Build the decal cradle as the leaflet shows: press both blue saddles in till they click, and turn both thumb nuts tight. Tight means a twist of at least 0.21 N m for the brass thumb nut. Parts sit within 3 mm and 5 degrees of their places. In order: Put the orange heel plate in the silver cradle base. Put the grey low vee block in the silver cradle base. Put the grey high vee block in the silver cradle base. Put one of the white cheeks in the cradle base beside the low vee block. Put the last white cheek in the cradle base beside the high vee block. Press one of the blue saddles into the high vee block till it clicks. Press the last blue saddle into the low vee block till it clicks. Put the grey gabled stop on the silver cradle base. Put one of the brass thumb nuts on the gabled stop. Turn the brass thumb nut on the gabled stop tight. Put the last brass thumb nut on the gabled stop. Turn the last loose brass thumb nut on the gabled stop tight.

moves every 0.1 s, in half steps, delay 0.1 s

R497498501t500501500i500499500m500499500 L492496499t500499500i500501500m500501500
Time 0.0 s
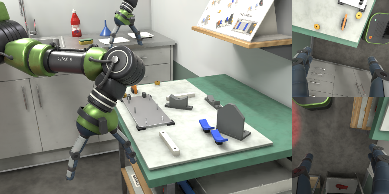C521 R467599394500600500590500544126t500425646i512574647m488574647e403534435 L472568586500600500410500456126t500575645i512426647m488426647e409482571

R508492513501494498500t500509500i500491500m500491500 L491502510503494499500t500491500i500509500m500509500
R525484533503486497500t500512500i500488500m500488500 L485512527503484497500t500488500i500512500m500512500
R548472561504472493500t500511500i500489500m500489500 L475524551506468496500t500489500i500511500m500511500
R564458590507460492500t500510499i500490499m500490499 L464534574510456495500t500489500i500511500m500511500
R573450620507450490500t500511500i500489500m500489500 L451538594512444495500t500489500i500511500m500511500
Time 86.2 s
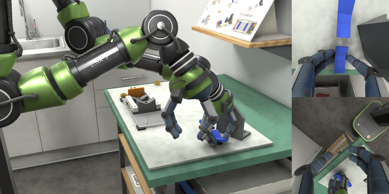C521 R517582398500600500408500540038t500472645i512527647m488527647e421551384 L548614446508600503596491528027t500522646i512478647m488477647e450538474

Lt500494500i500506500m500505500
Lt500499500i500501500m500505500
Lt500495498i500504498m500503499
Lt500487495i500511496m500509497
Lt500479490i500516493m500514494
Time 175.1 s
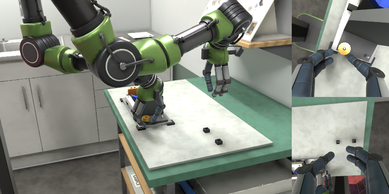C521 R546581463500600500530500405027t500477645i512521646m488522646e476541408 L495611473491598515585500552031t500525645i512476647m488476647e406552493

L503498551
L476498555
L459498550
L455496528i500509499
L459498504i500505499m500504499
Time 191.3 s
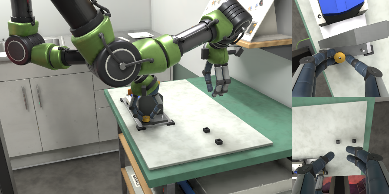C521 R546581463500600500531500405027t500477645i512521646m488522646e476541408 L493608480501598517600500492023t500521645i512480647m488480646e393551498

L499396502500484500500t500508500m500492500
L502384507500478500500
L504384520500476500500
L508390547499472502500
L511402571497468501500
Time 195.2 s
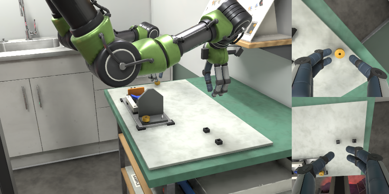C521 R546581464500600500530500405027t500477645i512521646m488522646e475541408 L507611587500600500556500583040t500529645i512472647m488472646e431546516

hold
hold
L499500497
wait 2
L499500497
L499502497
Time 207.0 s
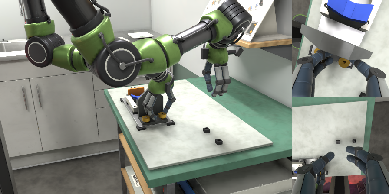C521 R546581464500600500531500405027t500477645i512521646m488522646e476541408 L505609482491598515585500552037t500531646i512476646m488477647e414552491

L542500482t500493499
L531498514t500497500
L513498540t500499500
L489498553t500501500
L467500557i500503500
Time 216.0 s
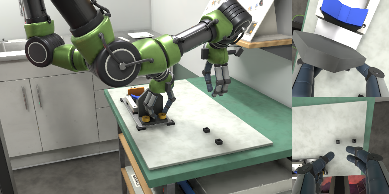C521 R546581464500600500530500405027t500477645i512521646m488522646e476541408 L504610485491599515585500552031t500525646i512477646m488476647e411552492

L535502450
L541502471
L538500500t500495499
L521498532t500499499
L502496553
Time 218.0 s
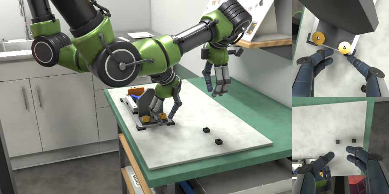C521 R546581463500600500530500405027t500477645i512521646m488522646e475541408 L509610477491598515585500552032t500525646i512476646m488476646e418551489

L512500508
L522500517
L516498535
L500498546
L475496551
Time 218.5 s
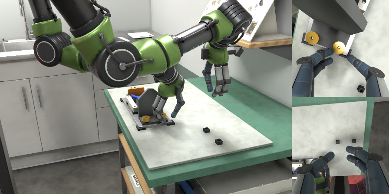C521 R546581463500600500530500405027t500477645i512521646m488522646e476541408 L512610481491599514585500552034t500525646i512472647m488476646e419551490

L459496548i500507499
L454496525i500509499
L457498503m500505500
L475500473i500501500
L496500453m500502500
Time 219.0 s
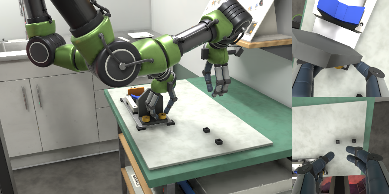C521 R546581463500600500530500405027t500477645i512521646m488522646e476541408 L505610487491599514585500552032t500525646i512477647m488475646e412552492

L519498447
L535498450
L540500473t500494499
L538500500t500496499m500499500
L520498529t500499500
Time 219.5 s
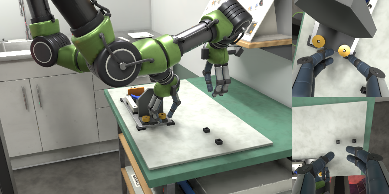C521 R546581463500600500530500405027t500477645i512521646m488522646e476541408 L510610478491598515585500552031t500525646i512477647m488477647e419551489

L499498548
L477500553
L463502549i500506499
L458500526i500509499
L456500505i500505499m500505499
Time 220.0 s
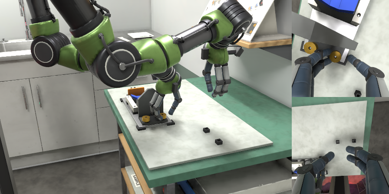C521 R546581463500600500530500405027t500477645i512521646m488522646e475541408 L509610486491599514585500552035t500525646i512473647m488472647e416552491

L472500474i500501500m500505499
L492500451m500502500
L518502445
L535502450i500499500
L541502471t500494498
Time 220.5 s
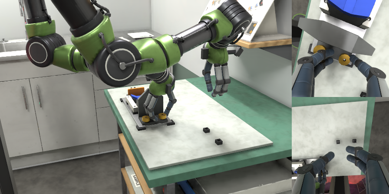C521 R546581464500600500531500405027t500477645i512521646m488522646e476541408 L506610481491598515585500552036t500530647i512477647m488476647e415552490

L536498499t500495499
L518496529t500499500
L497496547
L474498555t500501500
L461498550i500505499
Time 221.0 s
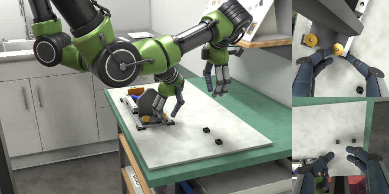C521 R546581463500600500530500405027t500477645i512521646m488522646e475541408 L511610483491598515585500552034t500525646i512470648m488476647e417551490

L457500528i500507499
L459500504i500503499
L475500473i500501500m500503499
L493498449
L518498445i500499500
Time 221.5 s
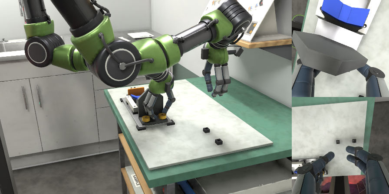C521 R546581463500600500530500405027t500477645i512521646m488522646e476541408 L504610486491599515585500552031t500525645i512477646m488476647e411552492

L537498449
L543500472t500493499
L539498498m500499500
L522498528t500498500
L501498549t500501500
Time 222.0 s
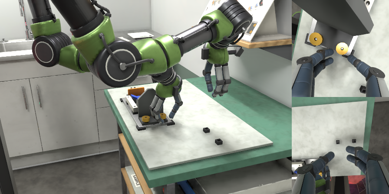C521 R546581463500600500530500405027t500477645i512521646m488522646e475541408 L511610479491598515585500552031t500525645i512476646m488476646e419551489

L478500556t500501500
L460502552i500507499
L455502528i500509499
L455504504m500505500
L471502472i500501500m500505500
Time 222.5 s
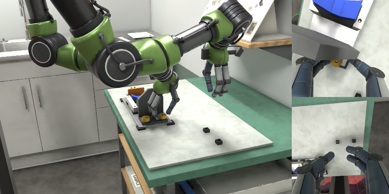C521 R546581463500600500530500405027t500477645i512521646m488522646e476541408 L506610487491599514585500552033t500525646i512476647m488474646e412552492

L492502451i500499500
L516500444
L535498448
L541498471t500495499i500496501m500498500
L536496499
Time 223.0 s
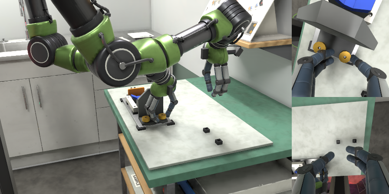C521 R546582464500600500530500405027t500477645i512521646m488522646e476541408 L508611479491598515585500552033t500528646i512477646m488478647e417551490

L521498532t500498500i500499500
L505500550
L482500549i500501500
L468500536501496498500t500501500i500507499
L472498514502478501500i500509499
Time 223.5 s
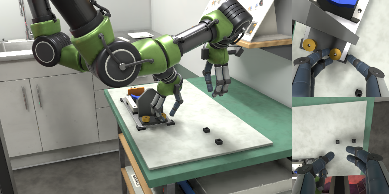C521 R546581463500600500530500405027t500477645i512521646m488522646e475541408 L510610485491599514585500552035t500525646i512471647m488473647e416552491

L487500496502456501500m500505499
L497500489502440501500i500501500
L501500490500436500500m500504500
L501498496500454500500
L499498497500476500500i500499500
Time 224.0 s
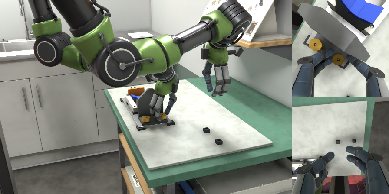C521 R546582463500600500530500405027t500477645i512521646m488522646e476541408 L508611484486599510562500578032t500525646i512477647m488476647e422551489

Lm500501500
Lm500500499
hold
Lm500499500
Lt500495500i500505500m500504500
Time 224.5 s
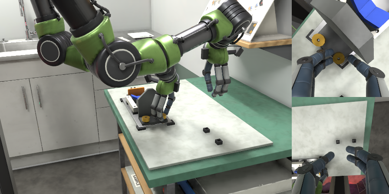C521 R546581463500600500530500405027t500477645i512521646m488522646e475541408 L508610484486598510557500582032t500525646i512476647m488477646e423550489

hold
Lt500495500i500505500
Lt500495500i500505500m500499500
Lt500495500i500505500
Lt500495500i500501500
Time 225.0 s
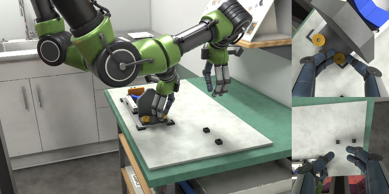C521 R546581463500600500530500405027t500477645i512521646m488522646e476541408 L508610484486598510557500582022t500518646i512481647m488477647e423550489

Lt500497499i500504499m500503500
Lt500491496i500509497m500509498
Lt500485493i500515494m500514496
Lt500484493i500515494m500514495
L498498499500508500500i500515494m500514495
L499498497500522500500i500514495
L499498497501536498500
L497498497501544498500t500482492i500516494m500515495
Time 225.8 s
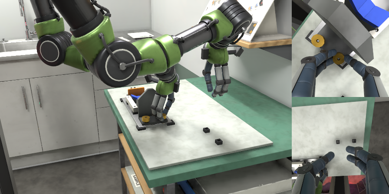C521 R546581463500600500530500405027t500477645i512521646m488522646e476541408 L507611484486598510561501579018t500516645i512483646m488479646e422551489

L497498497501546498500t500480490i500517493m500517494
L497498497500546500500t500478489i500519492m500519493
L499496497500546500500
L497496497500548500500m500518494
L497496497500542500500
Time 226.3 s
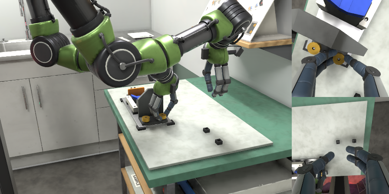C521 R546582463500600500530500405027t500477645i512521646m488522646e476541408 L508611484491598515585500553017t500516645i512484646m488480646e414552491

L497496497500532500500
L498496499501524498500
L498496499501520498500
L498498499500518500500
L498498499500516500500
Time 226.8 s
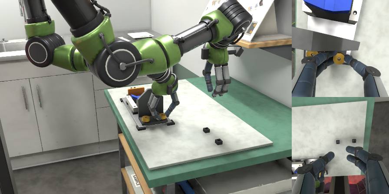C521 R546581463500600500530500405027t500477645i512521646m488522646e475541408 L508611484494598516594500535017t500516645i512484646m488481646e411552492

L498498499500516500500
L498498499500516500500
L498498499500518500500
L498498499500518500500
L498498499500518500500
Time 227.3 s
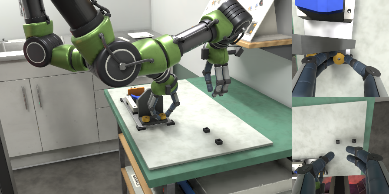C521 R546581463500600500530500405027t500477645i512521646m488522646e476541408 L508611484496598517597500524016t500516645i512484646m488481646e409552493

L498498499501516498500
L498498499501516498500
L498498499500516500500
L498498499500518500500
L498498499500500500500
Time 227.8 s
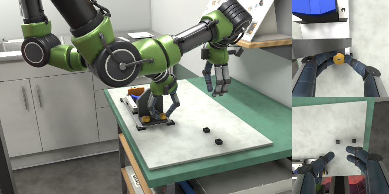C521 R546581463500600500530500405027t500477645i512521646m488522646e476541408 L508611484498599517599500513016t500516645i512484646m488481646e408552493

hold
hold
hold
hold
hold
L498498499501506498500
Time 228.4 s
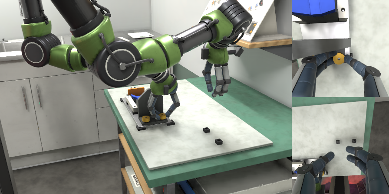C521 R546581463500600500530500405027t500477645i512521646m488522646e476541408 L508611484498599517599500513016t500516644i512484646m488481646e408552493

L498498499501512498500
L498498499501516498500
L498498499500516500500
L497498501500516500500
L497498501502516501500
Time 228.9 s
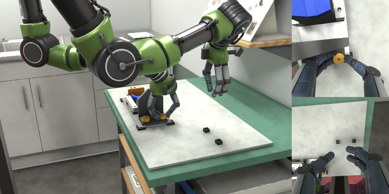C521 R546581463500600500530500405027t500477645i512521646m488522646e476541408 L508611484499599517600500506017t500516644i512484646m488481646e407552494

hold
L498498499501508498500
Li500516493
hold
hold
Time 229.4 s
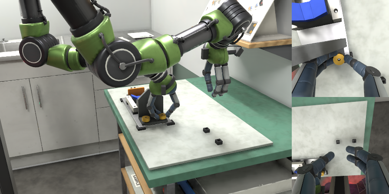C521 R546581463500600500530500405027t500477645i512521646m488522646e476541408 L508610484501599517600499500017t500517645i512485646m488479646e405552494

Lt500483492i500512495m500514495
Lt500494498i500504499m500505499
Lt500501500i500499500m500499500
Lt500502500i500498500m500498500
Lt500503500i500497500m500497500
Lt500503500i500497500m500496500
Lt500503500
Li500498500m500498500
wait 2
L498500499500494500500
L498500499499464502500
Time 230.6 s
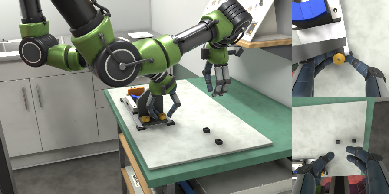C521 R546581463500600500530500405027t500477645i512521646m488522646e476541408 L508610484501598517600499500027t500522645i512480646m488475646e405552494

L498500499501430503500
L501498498502406501500
L501498498503396499500
L502498501501392498500
L501498503501396498500t500501500i500498500m500501500
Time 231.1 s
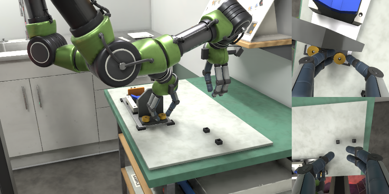C521 R546582463500600500530500405027t500477645i512521646m488522646e476541408 L508611484490599514580500559027t500522645i512480646m488475646e416552491

L499498502503426499500t500502500i500497500m500502500
L499498502502462501500
L498498499
Li500499500
hold
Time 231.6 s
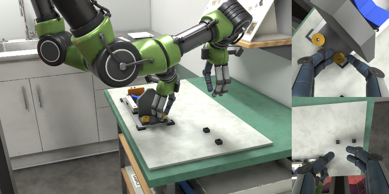C521 R546581463500600500530500405027t500477645i512521646m488522646e475541408 L508610484486598510557500582030t500524645i512477646m488477646e423550489

hold
Lt500496500i500505500m500504500
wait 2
Lt500496500i500505500m500504500
Li500499500m500499500
Lt500499501i500499500
L497498501500508500500t500493497i500507497m500506498
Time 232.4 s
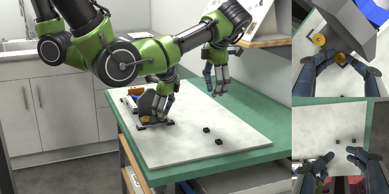C521 R546581463500600500530500405027t500477645i512521646m488522646e476541408 L508610484486598510557500582023t500519645i512480647m488479647e423550489

L498498499500522500500t500484493i500515494m500514495
L498498499500536500500t500478489i500521492m500520493
L498496499500542500500
L498496499500546500500
L497498501500546500500m500517494
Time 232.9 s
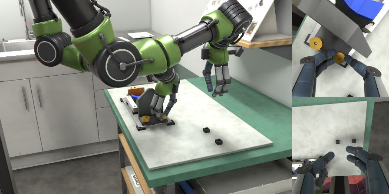C521 R546581463500600500530500405027t500477645i512521646m488522646e475541408 L508611484488598513573500569017t500516644i512482646m488482646e420551489

L497498501501548498500
L497498503501548498500i500520492m500516494
L497498501500542500500
L497498501500532500500
L497498501500490500500
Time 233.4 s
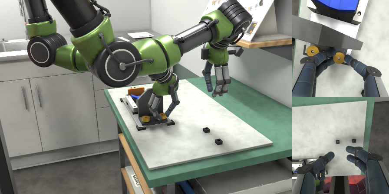C521 R546581463500600500530500405027t500477645i512521646m488522646e476541408 L508611483493598516591500540017t500517644i512482646m488482646e413552492

hold
hold
hold
hold
L497498501501508498500
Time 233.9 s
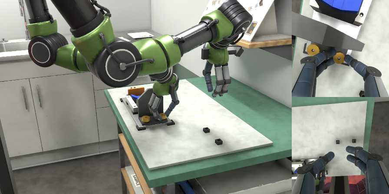C521 R546581463500600500530500405027t500477645i512521646m488522646e476541408 L508611484491598515588500548017t500517644i512483646m488482646e414552491

L496496501501514498500
L496496501501520498500
L497496501502522501500
L497496503502524501500
L497496503500522500500
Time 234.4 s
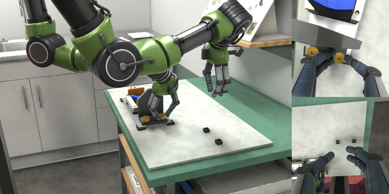C521 R546582463500600500530500405027t500477645i512521646m488522646e475541408 L508610483494598516593500537017t500517644i512483646m488482645e412552492

L497496503500516500500
hold
Lm500514495
hold
hold
L496496505503508499500
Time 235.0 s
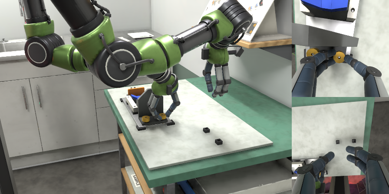C521 R546582463500600500530500405027t500477645i512521646m488522646e476541408 L508610483495599516595500531017t500517644i512482646m488483645e411552492

L496496505503516499500
L496496505500520500500
L496496505500522500500
L496496507500524500500
L496496507502522501500
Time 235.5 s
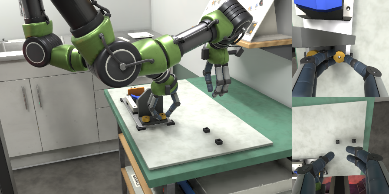C521 R546581463500600500530500405027t500477645i512521646m488522646e475541408 L508610483497599517598500521017t500517644i512482646m488484645e409552493

L496496507502516501500
hold
hold
hold
L496496505500508500500
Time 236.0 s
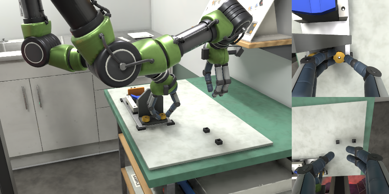C521 R546581463500600500530500405027t500477645i512521646m488522646e476541408 L508610483498598517599500513017t500517644i512482646m488483646e408552493

L496496505500512500500
L496496505500514500500
L497496503503516499500
L497496503503516499500
L497496503500516500500
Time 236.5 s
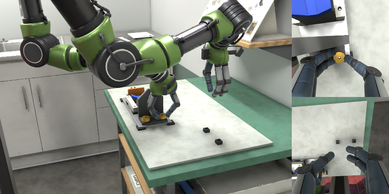C521 R546581463500600500530500405027t500477645i512521646m488522646e476541408 L508610483500598518600500504017t500517644i512482646m488483646e406552494

L497496503500512500500
hold
hold
hold
L498498499500500500500
hold
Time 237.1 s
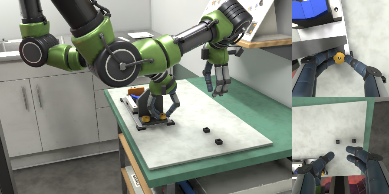C521 R546582463500600500530500405027t500477645i512521646m488522646e476541408 L508610483500598518600500500017t500517644i512483646m488482646e406552494

hold
hold
Lt500482493i500516494m500513496
Lt500493498i500507498m500506499
Lt500501500i500499500m500499500
Lt500502500i500498500m500498500
Lt500503500i500497500m500497500
Lm500497500
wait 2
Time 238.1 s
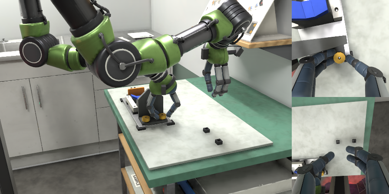C521 R546581463500600500530500405027t500477645i512521646m488522646e476541408 L508610483500598518600500500025t500521645i512479647m488478646e406552494

L498500499500498500500
L497500501500472500500t500501500i500498500
L499498502500438500500t500502500m500499500
L499498502501410498500t500503501i500498500
L502496501501396498500
L502498501503392499500i500499500
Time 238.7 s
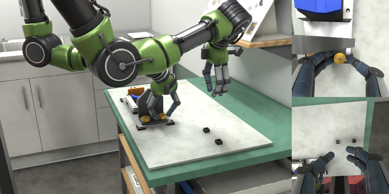C521 R546581463500600500530500405027t500477645i512521646m488522646e476541408 L507610484494599516593500536029t500523645i512477647m488477646e413552492

L499496502503392499500
L499498502502420501500
L497498501502456501500
L497498501
L498498499500496500500
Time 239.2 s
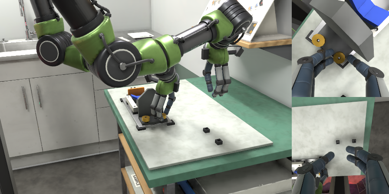C521 R546582463500600500530500405027t500477645i512521646m488522646e476541408 L508610484486598511558499581030t500524646i512477647m488477646e422551489

hold
hold
Lt500495500i500505500m500504500
hold
Lt500495500i500505500
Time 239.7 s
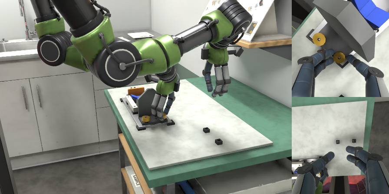C521 R546581463500600500530500405027t500477645i512521646m488522646e475541408 L508610484486598510557499582027t500522646i512478647m488478646e423550489

Lt500495500i500505500m500499500
Lt500495500i500500499
Lt500493497i500506498m500506498
Lt500485493i500512495m500512496
Li500513496
L496498499500506500500t500485493i500514495m500513496
L496498499500520500500t500485493i500514495
